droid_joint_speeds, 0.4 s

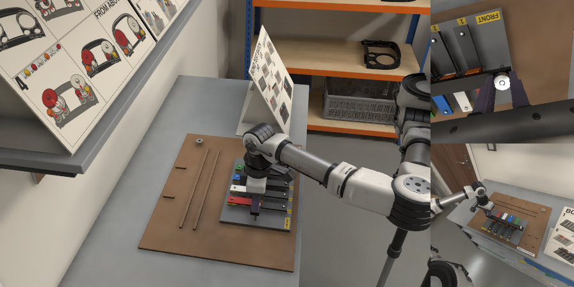R joints -83 95 89 116 85 88 146, 642 182 84, 0 0 -100, -1 100 0, 22. Torso joints 654. Base. Camera 573 1006 915, 17 -78 -60, -98 -20 -2

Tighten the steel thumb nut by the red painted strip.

[0.00, 0.00, -0.01, 0.00, -0.01, 0.01, 0.12, 0.70, 0.000, 0.000, 0.000, 0.000]
